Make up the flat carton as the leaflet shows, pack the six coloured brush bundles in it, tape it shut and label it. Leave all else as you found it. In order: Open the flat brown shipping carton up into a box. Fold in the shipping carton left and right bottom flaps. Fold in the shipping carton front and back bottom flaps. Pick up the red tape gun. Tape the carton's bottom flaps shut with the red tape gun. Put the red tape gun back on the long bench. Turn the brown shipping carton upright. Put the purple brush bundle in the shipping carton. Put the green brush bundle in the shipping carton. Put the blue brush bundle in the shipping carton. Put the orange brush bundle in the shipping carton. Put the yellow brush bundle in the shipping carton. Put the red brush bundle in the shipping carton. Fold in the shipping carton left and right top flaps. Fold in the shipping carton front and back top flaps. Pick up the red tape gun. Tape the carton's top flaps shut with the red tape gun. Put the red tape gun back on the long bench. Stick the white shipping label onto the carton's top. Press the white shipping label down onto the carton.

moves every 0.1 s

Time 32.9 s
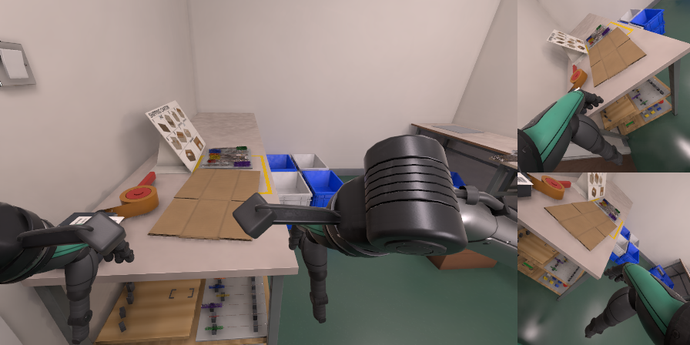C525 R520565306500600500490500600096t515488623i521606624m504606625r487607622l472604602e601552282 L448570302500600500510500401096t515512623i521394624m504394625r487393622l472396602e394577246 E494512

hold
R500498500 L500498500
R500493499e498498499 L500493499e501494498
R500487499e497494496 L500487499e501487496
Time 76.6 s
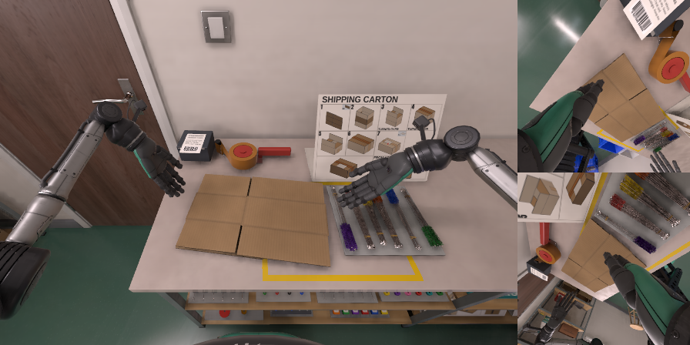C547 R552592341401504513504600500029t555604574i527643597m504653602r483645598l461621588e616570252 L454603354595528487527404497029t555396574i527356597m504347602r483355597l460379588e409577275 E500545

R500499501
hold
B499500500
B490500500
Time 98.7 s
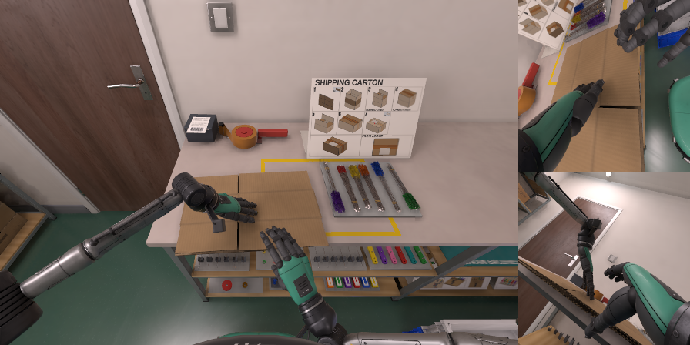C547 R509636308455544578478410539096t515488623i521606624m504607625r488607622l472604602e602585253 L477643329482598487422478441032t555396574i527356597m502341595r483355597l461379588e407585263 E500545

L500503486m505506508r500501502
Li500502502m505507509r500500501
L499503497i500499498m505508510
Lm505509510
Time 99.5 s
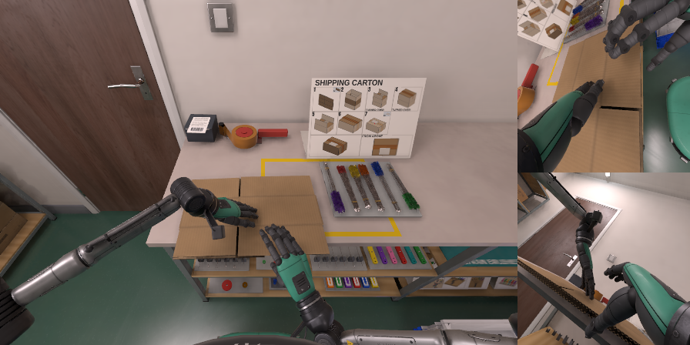C547 R508636311456543579479410538096t515488623i521606624m504607625r488607622l472604602e601586255 L478642326483598487422478441031t555396574i527356596m504343598r483355598l461379588e406585261 E500545

R496502517e494502509 Lm504511512
R497500514500502499500 Lm504513513l499496495e500499504
R498497511 Lm504513513
R499493507500501500500 Li500500499m504514514
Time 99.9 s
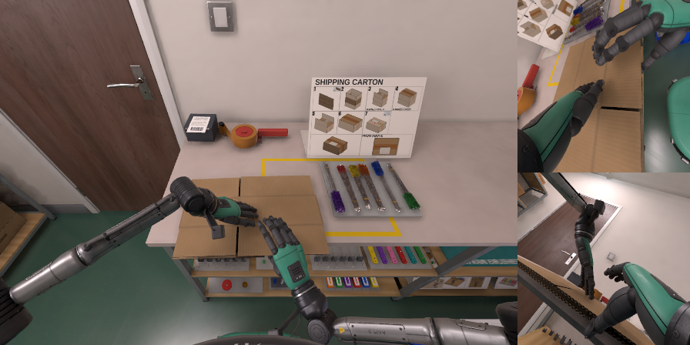C547 R507636317458544579479410539096t515486622i521606624m504607625r488607622l472604602e599586257 L478642326483598488422479441030t555396574i527356597m505345600r483355598l461380589e406584262 E500545

R501489504t500502501
R501488502 Li500500499m503514514
R500489502t498506502
R499489502t498508502
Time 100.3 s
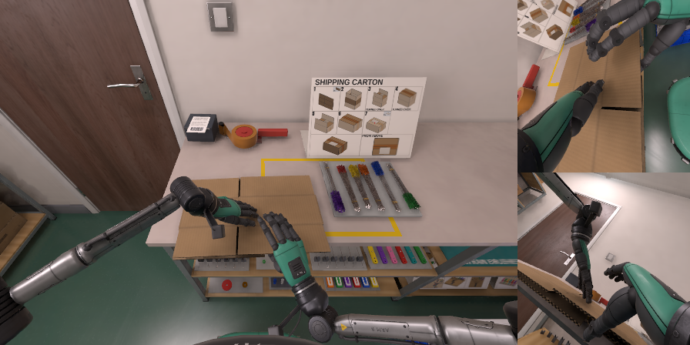C547 R507633318458544579479410539096t516483621i521606624m504607625r488607622l472604602e601585257 L478642326483598488422479441030t555396574i527357596m505345600r483355598l461379588e405584262 E500545

R500488501t498509503 Li500500501m503514514
R500489500t498510503 Lm503515514
R500490500t498510503 Lm503515515
R500493500t498511503 Lm502516515
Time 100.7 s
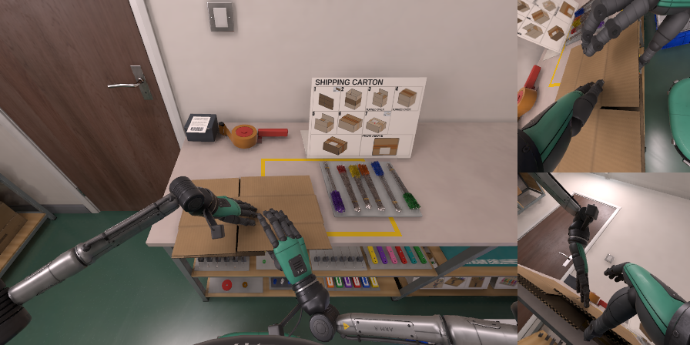C547 R507629318458544580479410539096t516484622i521606624m504607625r488607622l472604602e602584257 L478641327484598489422480440030t555396574i527356597m505345600r483355598l461379588e405584262 E500545

Rt498511503
Lm502516516
Rt498511503
Lm503516516
Rt497512503 Lm503516515
Lm503515515
hold
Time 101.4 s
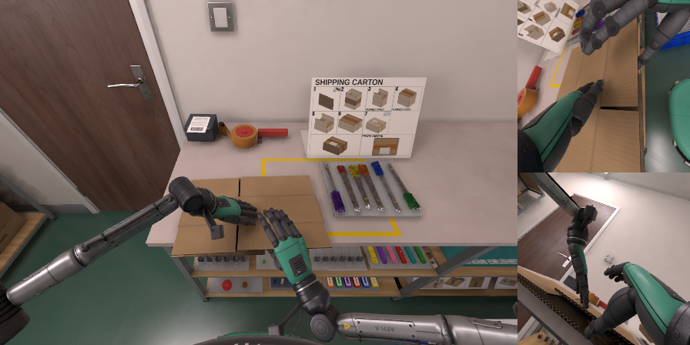C547 R507628317458543580480410538096t515486622i521606624m504607625r488607622l472604602e602584257 L478641327484598489422481440030t555396574i527357597m504345601r483355598l461379588e405584261 E500545

Rt498512503 Lm503516515
Rt498512503 Lm503515514
hold
Rt498512503 Lm503516515
Rt498512503 Lm503518516
Rt498513503
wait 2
Rt498511502 Lm504518516
hold
Rt498510502
Rt498509502
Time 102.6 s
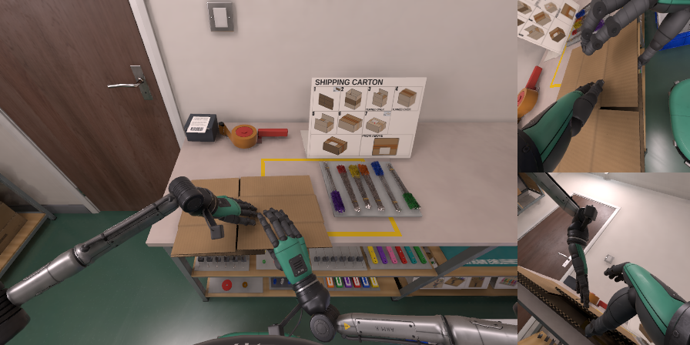C547 R507628317458544580480410539096t515489623i521606624m504607625r488607622l472604602e602584257 L478641327485598489422481440029t555396574i527357597m504346601r483355598l461379588e405584261 E500545

Rt498507501
Rt498507501
Rt498506501
Rt497504500
Lm504518516
hold
Lm504518517
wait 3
Rt498504501 Lm503518516
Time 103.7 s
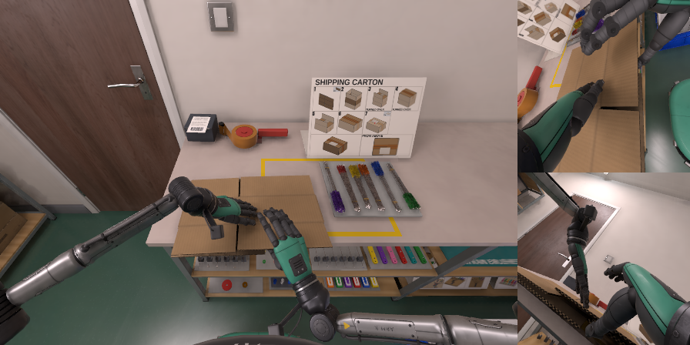C547 R507628318458543580480410538096t515489622i521606624m504607625r488607622l472604602e602584257 L478641327485598490422481440029t555396574i527357597m505346602r483355598l461379588e405584261 E500545

R498498501499502499500
R495495502498505499500t498504501
R491493502498507499500 Lm503519516
R489492502499508500500
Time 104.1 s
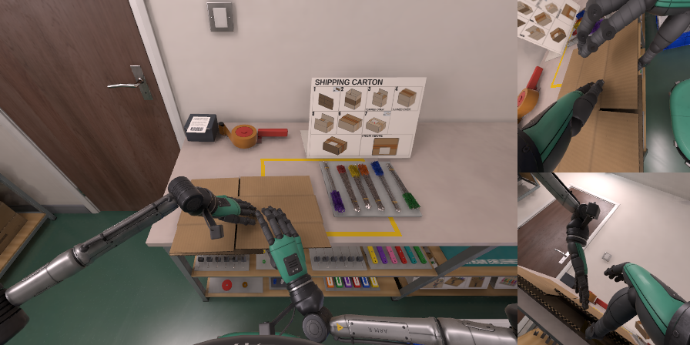C547 R505627318465545582482411541096t513486622i521606624m504607625r488607622l472604602e600585256 L478640327485598490422482440028t555396574i527357597m503348603r483355598l461379588e405584261 E500545

R489493503499508500500
R489494503498507499500t500506501 Ll500501500
R489494503498506499500t501506501 Lm507515514
R488494503499506500500 Lm508515513
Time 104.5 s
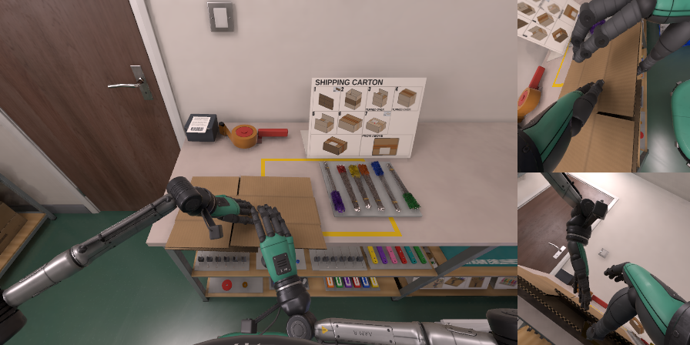C547 R502626319473547584485412544096t512486621i521606624m504607625r488607622l472604602e596589256 L478640327485599491422483439028t555396574i527357597m500349605r483355598l461382591e404584261 E500545

R490494502499505500500t503507502 Lm509514513l499496495
R493495502t504506502 Lm509513512
R496496502499501501500t505506502
Rt506507502 Lm511512511
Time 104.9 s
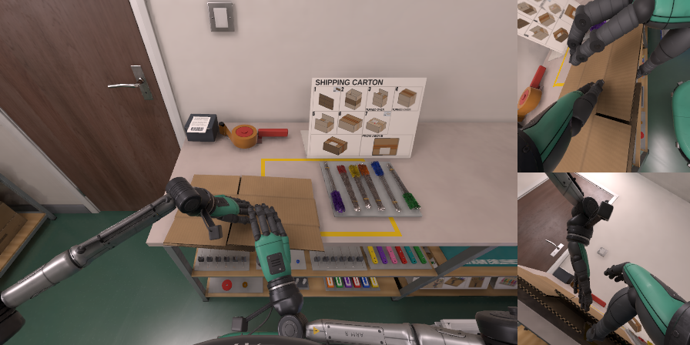C547 R500625319476547585486412545096t512485621i521606624m504607625r488607622l472604602e593591255 L478640327486599491423483439028t555396574i527357597m500349605r483355598l461380588e404584261 E500545

hold
Rt507507502 Lm512511510
hold
Lm513510509
Rt506507502 Lm514510509
Lm514509508
Rt506507502 Lm515509508
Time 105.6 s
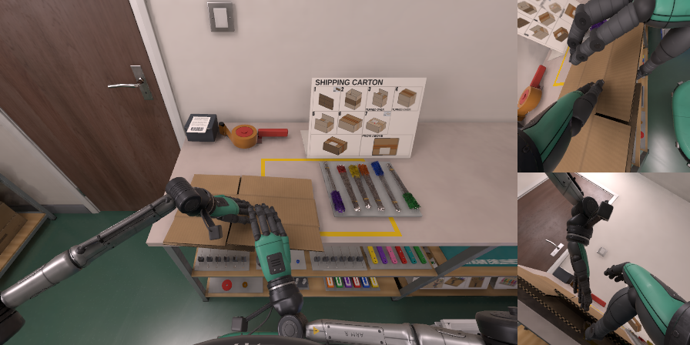C547 R500625319477547585486412545096t514485621i521606624m504607625r488607622l472604602e593591255 L477640327486599491423483438028t555396574i527357597m500349604r483355598l461379588e404584261 E500545

Lm516509508
Rt506507502 Lm516509508
R499498501 Lm516510509
R501503501
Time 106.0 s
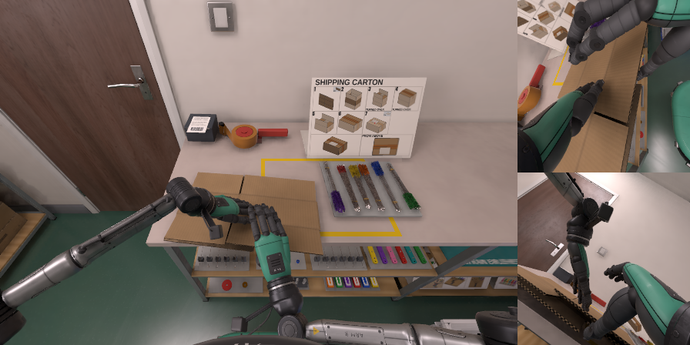C547 R500625319476548585486412546096t517485621i521606624m504607625r488607622l472604602e593591255 L477640327485598490423483438029t555396574i527356597m503346601r483355598l461379588e404584261 E500545

R502509500
R503513499t502507501 Li499500500
R503514499t501506501
R503514500t499506501 Lm512512511
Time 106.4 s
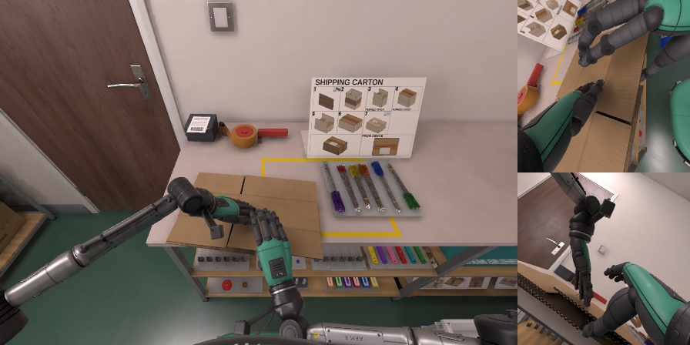C547 R501630318476548585487412546096t519488622i521606624m504607625r488607622l472604602e592592254 L478641327484598489423481439030t555396574i526356597m507346601r483355598l461379588e405584261 E500545

R503515500500498500500e497500503
R503515499500497500500t498504501
R506514499t497504501 Lm509512511
R517510498
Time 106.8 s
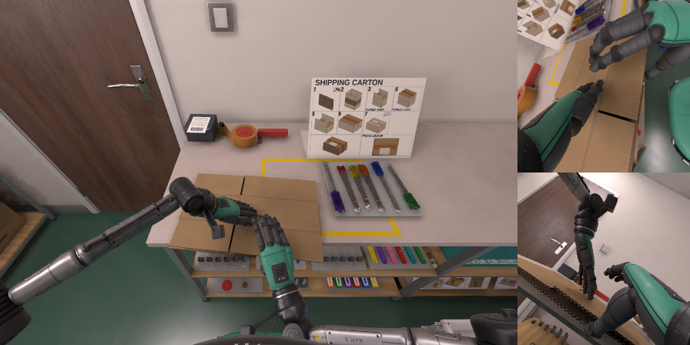C547 R503636317474547584486412545096t518489622i521606624m504607625r488607622l472604602e592592254 L478642327483598488423480440029t555396574i526356597m511346601r483355598l461379588e405584261 E500545

R528505498t497503501 Lm505512511
R533502497500501500500 Lm501512511
R533501497500502500500t498502500 Li500501500m500512512
R532501496500502500500t498502500 Li501500500m499511511
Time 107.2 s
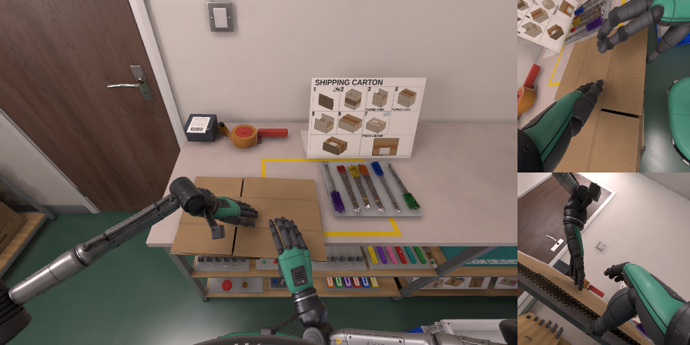C547 R515637316475547585487412545096t515491623i521606624m504607625r488607622l472604602e599588252 L478642326483598488422480440029t555396574i526357597m513347602r483355598l460379588e405584262 E500545

R529501495 Lm499511511
R518501496t499499501 Lm498511511
Rt501497500 Lm497511511
Rt501496500 Li499500500m497511511
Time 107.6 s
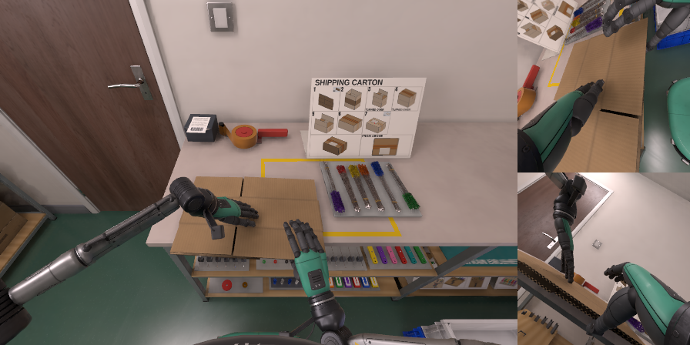C547 R523637315476547585487412545096t514491623i521606624m504607625r488607622l472604602e604585250 L478642326483598488422480441029t555396574i527356597m510347602r483355598l460379588e405584262 E500545

Lm497511511
Lm499511511
Lm498511511
Lm497511511
R501500501500501500500
R509500499499503500500 Lm496511511
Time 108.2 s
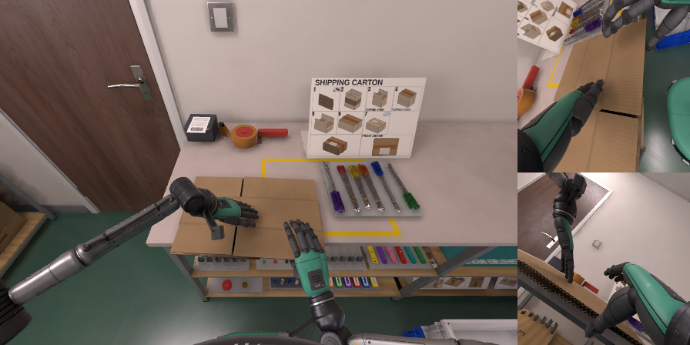C547 R523637315477547585488412546096t515488623i521606624m504607625r488607622l472604602e604585250 L478642326484598488422480441029t555396574i526356597m509347602r483355598l460379588e405584262 E500545

R519501498499505500500e508494497 Lm495511511l500501500
R526501497499507499500
R527500497499507500500 Lm494511511
R527500496498507500500 Lm494511511l499496495
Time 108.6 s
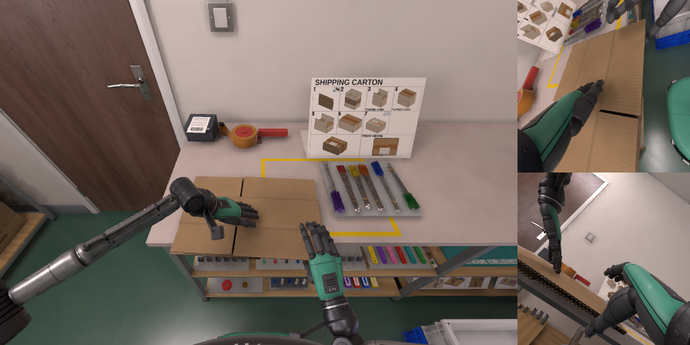C547 R534637314484549586492413548096t515488623i521606624m504607625r488607622l472604602e608582248 L478642326484598488421480442029t555396574i526356597m507347602r483355598l461382591e405584262 E500545

R525500495498507500500 Lm494510510
R516500497499505499500 Lm494510510
R507501499 Lm494510510
hold
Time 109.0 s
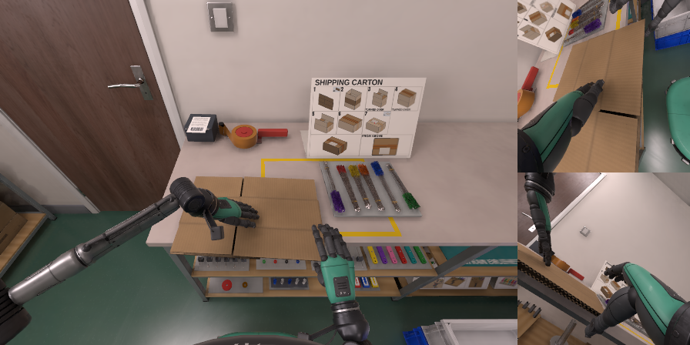C547 R540638312490550586494413550096t515488623i521606624m504607625r488607622l472604602e610580246 L478642326483598488421480442029t555396574i526356597m506347602r483355598l460379588e405584262 E500545

Lm494511510
hold
Lm493511510
Rt500504501i500490501m500494500r500495500l500497502
R500501501
Rt500505501i500492501m500494500r500495500l500497502 Lm494510510
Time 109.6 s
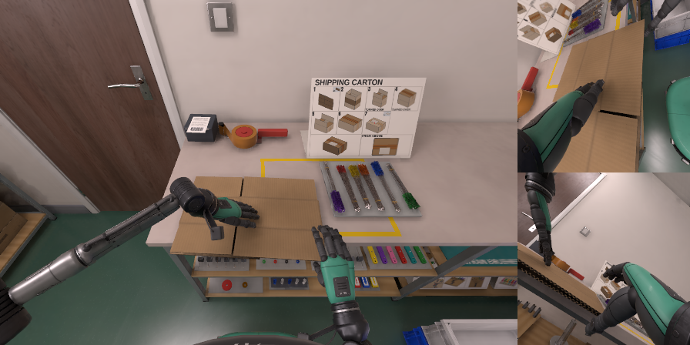C547 R540638312490550586494413550094t515491624i521598625m504602625r488603622l472602603e610580246 L478642326483598488421480442029t555396574i526356597m505347602r483355598l460379588e405584262 E500545

R500501501t500507500i500494500m500494500r500495500l500496502
R499502501t500506500i500493500m500494500r500495500 Lm494510510
Rt500505500m500494500r500495500l500497502
R500502501t500506500i500494500m499494500r500495500
